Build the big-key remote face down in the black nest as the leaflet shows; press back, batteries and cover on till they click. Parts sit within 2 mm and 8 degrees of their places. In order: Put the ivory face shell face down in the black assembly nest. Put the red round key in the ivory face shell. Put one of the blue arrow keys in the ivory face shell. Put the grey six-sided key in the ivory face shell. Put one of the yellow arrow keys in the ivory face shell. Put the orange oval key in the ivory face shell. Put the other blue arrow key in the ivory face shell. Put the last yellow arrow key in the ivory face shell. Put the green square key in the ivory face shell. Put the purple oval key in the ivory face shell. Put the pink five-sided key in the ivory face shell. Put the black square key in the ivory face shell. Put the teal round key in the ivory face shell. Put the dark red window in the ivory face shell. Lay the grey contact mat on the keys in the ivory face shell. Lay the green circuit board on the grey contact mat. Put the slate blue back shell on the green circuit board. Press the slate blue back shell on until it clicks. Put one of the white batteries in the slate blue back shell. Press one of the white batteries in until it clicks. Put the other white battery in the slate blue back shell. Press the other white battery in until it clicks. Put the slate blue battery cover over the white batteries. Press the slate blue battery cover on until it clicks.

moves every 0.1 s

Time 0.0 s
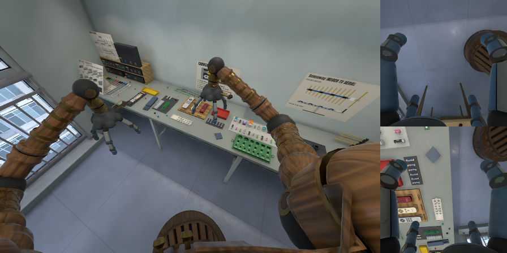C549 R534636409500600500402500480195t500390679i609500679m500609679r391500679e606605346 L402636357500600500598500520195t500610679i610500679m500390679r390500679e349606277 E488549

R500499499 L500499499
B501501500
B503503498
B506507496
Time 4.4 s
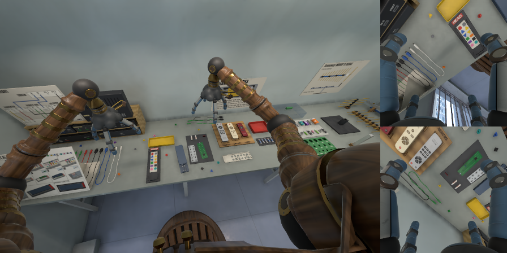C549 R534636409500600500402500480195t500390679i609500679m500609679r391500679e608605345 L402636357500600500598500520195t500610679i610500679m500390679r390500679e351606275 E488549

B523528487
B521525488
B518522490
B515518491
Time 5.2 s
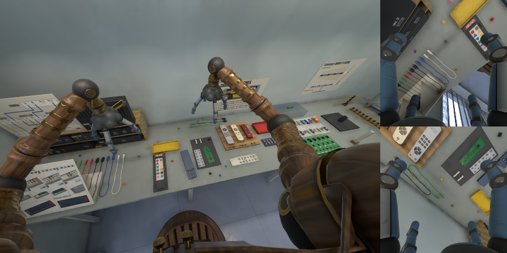C549 R534636409500600500402500480195t500390679i609500679m500609679r391500679e607605345 L402636357500600500598500520195t500610679i610500679m500390679r390500679e350606277 E488549

hold
hold
hold
hold
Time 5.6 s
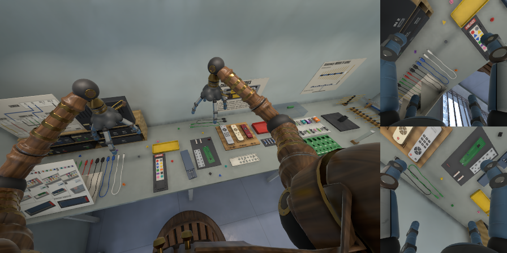C549 R534636409500600500402500480195t500390679i609500679m500609679r391500679e606605346 L402636357500600500598500520195t500610679i610500679m500390679r390500679e349606277 E488549

hold
E501500
E514501
E542504
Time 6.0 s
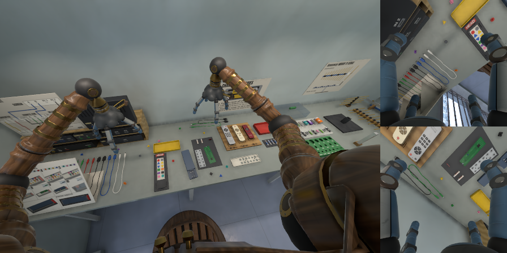C549 R539636408500600500402500483195t500390679i609500679m500609679r391500679e610605342 L406636360500600500599500517195t500610679i610500679m500390679r390500679e351606282 E490549

E574507
E597509
E601509
E584508
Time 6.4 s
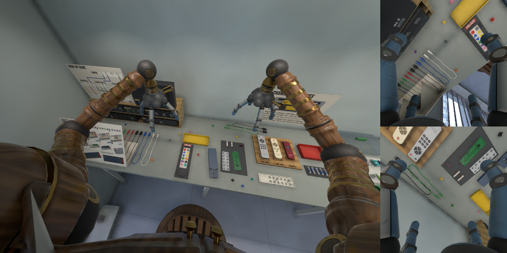C551 R604635381500600500402500522195t500390679i609500679m500609679r391500679e644604293 L463635388500600500598500478195t500610679i610500679m500390679r390500679e382605336 E513551

E552505
hold
hold
hold
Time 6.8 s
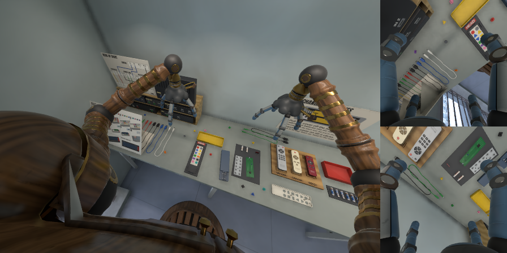C552 R623635367500600500406500534195t500390679i609500679m500609679r391500679e651604275 L483635392500600500594500466195t500610679i610500679m500390679r390500679e396605351 E520552

hold
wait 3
R500495499e499495502 L500495499e502495501
R500488499e499488502 L500488499e502489501
R500481498e499481502 L500481498e502482501
